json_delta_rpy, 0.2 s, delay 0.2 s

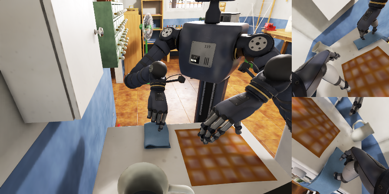R 486 22 891, 12 -8 -99, 68 73 2, 27, tips 15 17 124, 15 75 125, 6 44 74, -10 40 65, -21 39 59. L 498 260 986, 4 -3 -100, -79 62 -5, 96, tips 15 12 123, 21 -106 124, 4 -106 125, -13 -107 122, -28 -104 102. Camera 923 362 1321, -64 -60 -48, -67 74 -2

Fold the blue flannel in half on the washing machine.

{"right": {"position": {"x": -0.3, "y": -1.1, "z": -6.3}, "rotation": {"roll": 0.2, "pitch": 0.3, "yaw": -0.2}, "grip": 0.32}}
